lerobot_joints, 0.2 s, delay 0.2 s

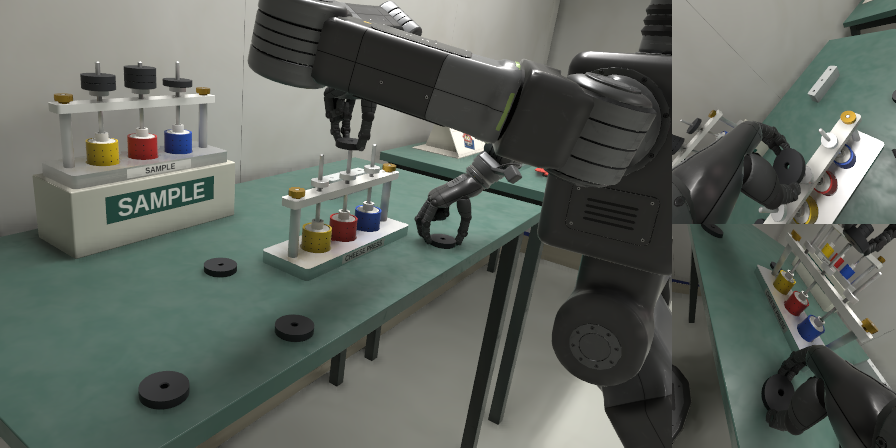R joints 73 66 -100 136 38 -47 46, 338 -159 865, 2 1 -100, 76 65 2, 49, tips 15 11 124, 24 75 125, 6 75 125, -10 42 56, -22 42 51. L joints 104 29 -91 111 68 -73 65, 467 17 1067, 1 0 -100, -93 36 -1, 48, tips 15 -15 124, 24 -79 126, 6 -79 125, -10 -42 56, -22 -41 51. Torso joints 306. Base. Camera -119 847 1272, 55 -76 -35, -79 -61 9
{"right_j1.pos": 73.4, "right_j2.pos": 65.7, "right_j3.pos": -100.2, "right_j4.pos": 135.5, "right_j5.pos": 37.6, "right_j6.pos": -47.5, "right_j7.pos": 46.1, "right_grip.pos": 51, "right_thumb_x.pos": 15.2, "right_thumb_y.pos": 11.4, "right_thumb_z.pos": 124.4, "right_index_x.pos": 23.6, "right_index_y.pos": 75.0, "right_index_z.pos": 125.1, "right_middle_x.pos": 6.4, "right_middle_y.pos": 75.2, "right_middle_z.pos": 125.4, "right_ring_x.pos": -9.7, "right_ring_y.pos": 42.3, "right_ring_z.pos": 55.8, "right_little_x.pos": -21.9, "right_little_y.pos": 41.9, "right_little_z.pos": 50.6, "left_j1.pos": 104.4, "left_j2.pos": 29.3, "left_j3.pos": -90.7, "left_j4.pos": 110.7, "left_j5.pos": 68.4, "left_j6.pos": -73.3, "left_j7.pos": 65.0, "left_grip.pos": 50, "left_thumb_x.pos": 14.9, "left_thumb_y.pos": -15.4, "left_thumb_z.pos": 124.3, "left_index_x.pos": 23.9, "left_index_y.pos": -78.9, "left_index_z.pos": 125.6, "left_middle_x.pos": 5.9, "left_middle_y.pos": -79.0, "left_middle_z.pos": 125.4, "left_ring_x.pos": -9.8, "left_ring_y.pos": -42.3, "left_ring_z.pos": 56.2, "left_little_x.pos": -21.7, "left_little_y.pos": -41.5, "left_little_z.pos": 51.1, "t1.pos": 306.3, "forward.pos": 0.0, "left.pos": 0.0, "turn_left.pos": 0.0}

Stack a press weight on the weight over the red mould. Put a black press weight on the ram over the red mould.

{"right_j1.pos": 73.1, "right_j2.pos": 65.9, "right_j3.pos": -100.2, "right_j4.pos": 135.5, "right_j5.pos": 37.1, "right_j6.pos": -47.1, "right_j7.pos": 46.2, "right_grip.pos": 35, "right_thumb_x.pos": 16.6, "right_thumb_y.pos": 33.1, "right_thumb_z.pos": 121.5, "right_index_x.pos": 22.4, "right_index_y.pos": 65.4, "right_index_z.pos": 123.3, "right_middle_x.pos": 6.3, "right_middle_y.pos": 63.7, "right_middle_z.pos": 122.3, "right_ring_x.pos": -9.9, "right_ring_y.pos": 42.2, "right_ring_z.pos": 56.0, "right_little_x.pos": -21.6, "right_little_y.pos": 41.9, "right_little_z.pos": 50.5, "left_j1.pos": 104.2, "left_j2.pos": 29.7, "left_j3.pos": -90.8, "left_j4.pos": 111.2, "left_j5.pos": 68.1, "left_j6.pos": -73.3, "left_j7.pos": 65.3, "left_grip.pos": 35, "left_thumb_x.pos": 16.0, "left_thumb_y.pos": -36.2, "left_thumb_z.pos": 120.4, "left_index_x.pos": 22.5, "left_index_y.pos": -67.6, "left_index_z.pos": 124.2, "left_middle_x.pos": 6.0, "left_middle_y.pos": -68.5, "left_middle_z.pos": 123.1, "left_ring_x.pos": -10.0, "left_ring_y.pos": -42.6, "left_ring_z.pos": 56.2, "left_little_x.pos": -21.3, "left_little_y.pos": -41.5, "left_little_z.pos": 51.0, "t1.pos": 306.2, "forward.pos": 0.0, "left.pos": 0.0, "turn_left.pos": 0.0}
